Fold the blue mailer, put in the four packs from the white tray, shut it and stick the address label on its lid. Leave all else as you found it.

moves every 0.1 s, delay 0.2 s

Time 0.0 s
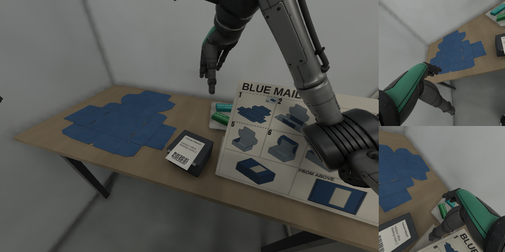C540 R512536339500600500491500600096t515488623i521606624m504606625r487607622l472604602e572545291 L416530282500600500508500400096t515512623i521394624m504394625r487393622l472396602e372544225

hold
R500496499 L500496499e500495498
R500488498501500500500e498491497 L500489498501500500500e499486491
R500478497e496483494 L500480497e499475485
R500472497e493479492 L501474497e500469487
R501470498e492476491 L501470497e501469492
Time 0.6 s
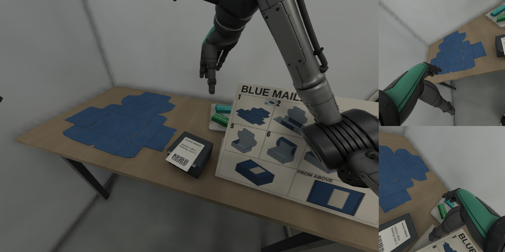C539 R511536340500600500491499600096t515488623i521606624m504606625r487607622l472604602e571546292 L416530283500600501508501400096t515512623i521394624m504394625r487393622l472396602e372543223

R500474499500500500500e493477491 L501473499e502472495
R500477500e495479491 L500477501e502475493
R500480501e496480491 L500480502e501476492
R500480501e495480491 L500479501e502476494
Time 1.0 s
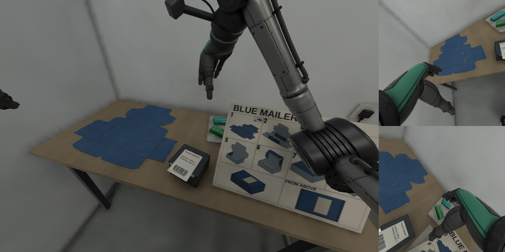C535 R511537346499600501490499600096t515488623i521606624m504606625r487607622l472604602e567549296 L415532289501600501508501400096t515512623i521394624m504394625r487393622l472396602e372545227

R500480500e495479491 L500478500e502476494
R500479500e495479491 L500478500e502476495
R500481501e494481492 L500480501e502477496
R500486502499500500500e493485492 L500484502e502480495
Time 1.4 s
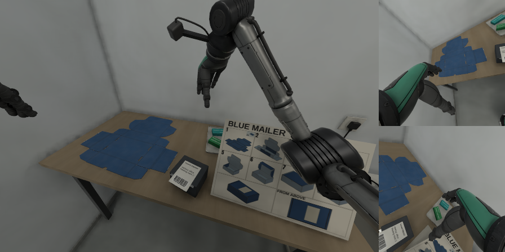C532 R510541353499600501490499600096t515488623i521606624m504606625r487607622l472604602e565553298 L415536295500600501508501400096t515512623i521394624m504394625r487393622l472396602e372547231

R500493502e494491492 L500492503499500500500e501484492
R500499502e495498495
hold
hold
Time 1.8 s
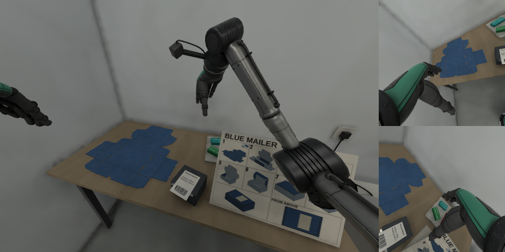C530 R509547358499600500490500600096t515488623i521606624m504606625r487607622l472604602e562558300 L414541300501600500508500400096t515512623i521394624m504394625r487393622l472396602e372550233

hold
hold
hold
L499498503501500499500
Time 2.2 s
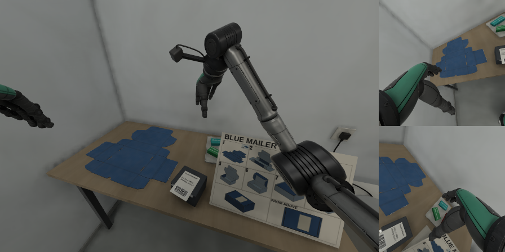C530 R510547358499600500490500600096t515488623i521606624m504606625r487607622l472604602e562558299 L414541300500600500508500400096t515512623i521394624m504394625r487393622l472396602e372550233

L497498513502501498500
L493499526503503497500e504512514
L489502540504504495500e508518522
L484508553505504494500e512523528
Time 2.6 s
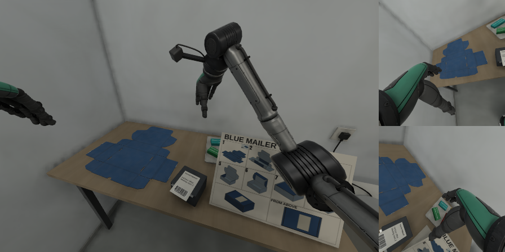C530 R509547358499600500490500600096t515488623i521606624m504606625r487607622l472604602e562558300 L413540305503600502507502400096t515512623i521394624m504394625r487393622l472396602e373551236

L480517564505504494500e517527531
L478530571505504496500e522531533
L478545573503503497500e527534533
L481563571500502500500e531536532
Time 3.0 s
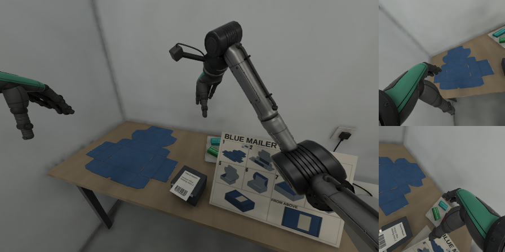C530 R510546358499600500490500600096t515488623i521606624m504606625r487607622l472604602e562558299 L406546329511599508501508400096t515512623i521394624m504394625r487393622l472396602e379561248

L487576565498503503500e535535529
L495585556496504505500e537533525
L502588543494505507500e537530520
L508585531493506508500e534526516
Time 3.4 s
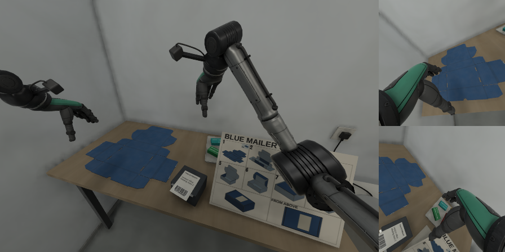C530 R510546357499600500490500600096t515488623i521606624m504606625r487607622l472604602e562558299 L400574355511599504496504400096t515512623i521394624m504394625r487393622l472396602e393574260

R500499499 L511572520494506508500e529521511
L512556512495505506500e523516507
L508536505497503504500e515510503
L504517502
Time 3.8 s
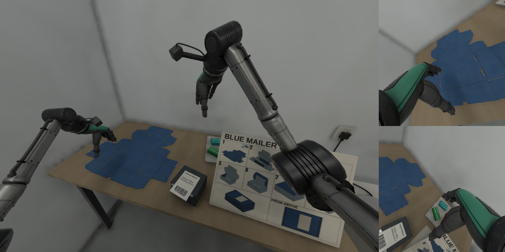C530 R509546357499600500490500600096t515488623i521606624m504606625r487607622l472604602e562558299 L404604364502600493488493401096t515512623i521394624m504394625r487393622l472396602e405582265

L501504500
L501500500500500501500
hold
L500499500
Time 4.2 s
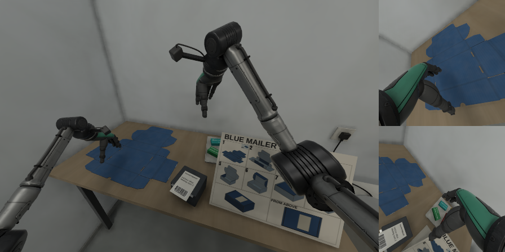C530 R509546358499600500490500600096t515488623i521606624m504606625r487607622l472604602e562558299 L405609365500600492487492401096t515512623i521394624m504394625r487393622l472396602e407584266

hold
hold
L500498499
hold
hold
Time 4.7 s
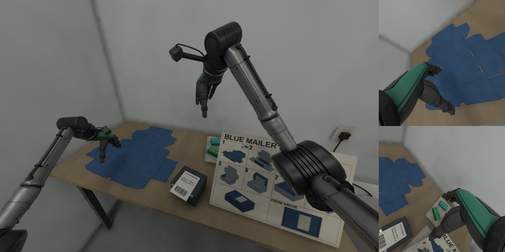C530 R509546358499600500490500600096t515488623i521606624m504606625r487607622l472604602e562558299 L405608365499600492487492401096t515512623i521394624m504394625r487393622l472396602e407584266

hold
B500501500
B501507497
B503518493
L498500500 B506531488
B508541485
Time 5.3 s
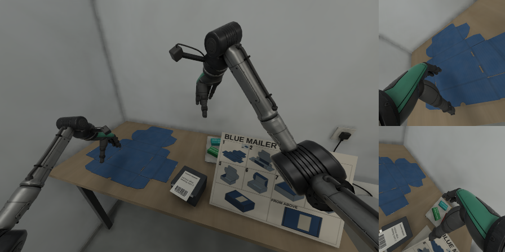C530 R509546358499600500490500600096t515488623i521606624m504606625r487607622l472604602e560558299 L404608365499600492487492401096t515512623i521394624m504394625r487393622l472396602e404584267

B510551481
B512559478
B513565475
B514568474
